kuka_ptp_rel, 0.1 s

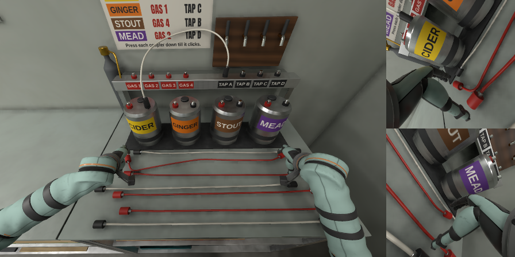R joints 17 27 7 128 42 -107 40, 500 -359 54, 13 -26 -96, 99 0 14, 81, tips 13 -8 104, 18 87 105, 3 88 105. L joints 32 56 -31 129 48 -107 84, 505 253 53, 13 26 -96, -99 2 -14, 81, tips 13 7 104, 18 -87 105, 3 -89 105. Torso joints 174. Base. Head 0 32. Camera 214 -19 532, 70 1 -71, 0 -100 -1

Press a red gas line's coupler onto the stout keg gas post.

R: PTP_REL {A1 0.14, A2 0.60, A3 0.31, A4 -0.50, A5 1.08, A6 0.60, A7 -0.85}
R: GRIP(56.1)
R: SET_thumb({thumb_x 0.1, thumb_y 3.8, thumb_z 0.0})
R: SET_index({index_x -0.1, index_y -3.5, index_z 0.0})
R: SET_middle({middle_x 0.0, middle_y -4.0, middle_z 0.1})
L: PTP_REL {A1 -0.09, A2 1.10, A3 -0.02, A4 -0.18, A5 -0.25, A6 2.92, A7 -2.33}
L: GRIP(58.2)
L: SET_thumb({thumb_x 0.1, thumb_y -2.9, thumb_z 0.0})
L: SET_index({index_x 0.0, index_y 3.5, index_z -0.1})
L: SET_middle({middle_x 0.0, middle_y 3.5, middle_z 0.0})
